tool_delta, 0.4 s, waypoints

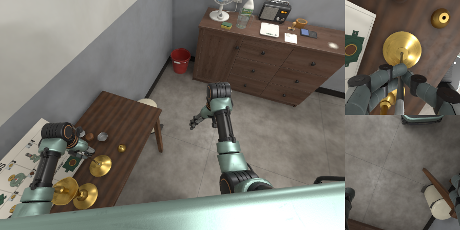R 165 675 377, 0 100 0, -100 0 -10, 126, tips 0 -75 146, 12 74 147, -12 74 147. L -399 737 249, -1 100 0, 100 1 1, 0, tips 0 7 145, 12 -2 145, -12 -9 147. Base. Camera 1693, 0 84 54, 100 0 0

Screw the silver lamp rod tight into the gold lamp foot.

R500500500500500500500 L497504499500500610500t500490495i500502499m500511496 B500500500
